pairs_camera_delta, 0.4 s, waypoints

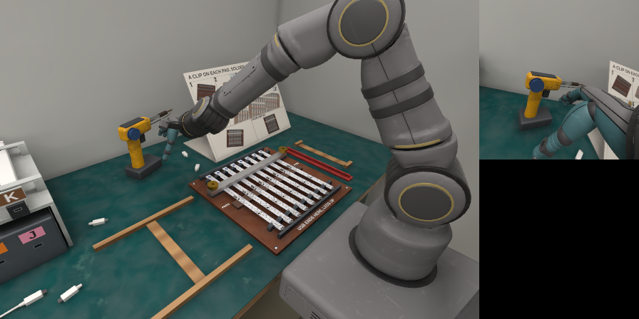R -203 -41 692, -55 68 48, -28 -69 66, 81, tips 13 -10 103, 18 88 105, 3 88 105. Base. Camera 450, 2 -85 -52

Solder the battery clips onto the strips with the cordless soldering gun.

position x=-18 y=-4 z=+12 rotation rx=-5.3 ry=+6.5 rz=+29.3 thumb thumb_x=+0 thumb_y=+0 thumb_z=+0 index index_x=+0 index_y=+0 index_z=+0 middle middle_x=+0 middle_y=+0 middle_z=+0 | base forward=+0 left=+0 turn_left=+0.0
